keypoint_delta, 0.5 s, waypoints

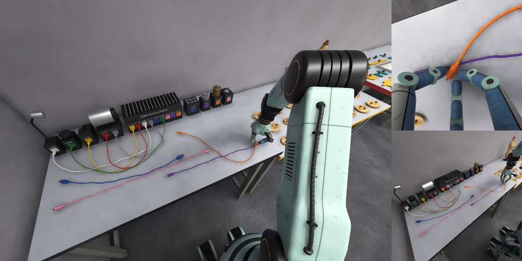R 320 651 509, 0 100 0, -93 0 37, 18, tips 0 -27 147, 10 6 147, -10 6 147. Base. Camera 681, 0 75 67, 100 0 0

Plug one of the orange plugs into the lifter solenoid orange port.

R501511500504501497496501502t500501500i500500500m500500500 B500500500
